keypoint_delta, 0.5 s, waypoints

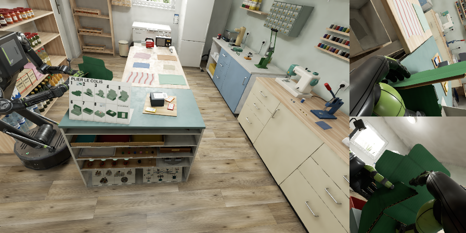R -729 747 1244, 26 59 76, 19 -81 56, 96, tips 12 13 124, 21 110 122, 4 143 112, -16 136 106, -36 119 90. L -711 752 1366, 76 0 -66, -62 -34 -71, 68, tips 18 -4 125, 21 -86 125, 4 -89 125, -12 -94 122, -28 -92 108. Base. Camera 1701, 8 63 77, 99 -12 0

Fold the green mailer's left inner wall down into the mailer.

R498489520487514464496546485t501503500i500502499r500499500 L500501500503500504497498497t498496500i500499500m500502500r500501500l500500500 B500500500
